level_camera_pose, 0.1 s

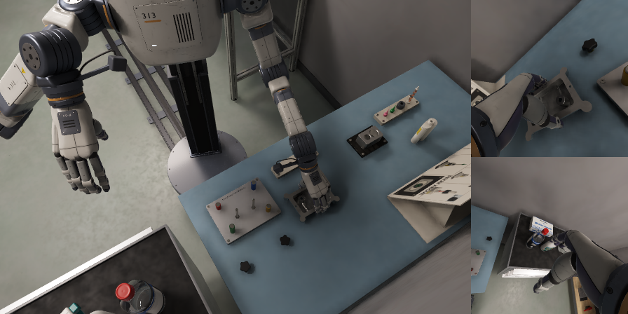R -288 606 322, 0 100 0, 15 0 -99, 96, tips 15 -12 123, 21 106 124, 4 106 125, -13 107 122, -28 104 102. L 213 1129 442, 0 100 0, -50 0 87, 88, tips 16 -1 126, 21 -104 124, 4 -102 125, -12 -105 122, -27 -92 108. Base. Camera 1156, -3 88 47, 100 4 0
R428651330500600500515500401096t500500500i500500500m500500500r500500500l500500500 L553782361500600500450500587088t500500500i500500500m500500500r500500500l500500500 B500500500

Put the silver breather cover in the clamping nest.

L553781361500600500450500586073t502458497i500529503m500511500r500503501l499497498
